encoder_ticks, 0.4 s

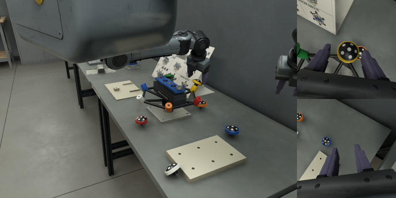R joints 78 56 -94 116 -46 -28 -70, 530 -186 266, 51 26 -82, 45 -89 0, 36. L joints 33 11 -21 70 -12 -81 -149, 664 239 156, 35 22 -91, 8 -98 -20, 70. Torso joints 560. Base. Camera -193 -383 531, 59 68 -43, 75 -66 0
2936,2687,974,3363,1520,1730,1251,36,2418,2169,1805,2839,1906,1132,357,70,560,0,0,2048

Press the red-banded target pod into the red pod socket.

2936,2687,974,3363,1520,1729,1252,36,2309,2165,1907,3101,1851,991,355,70,560,0,0,2048
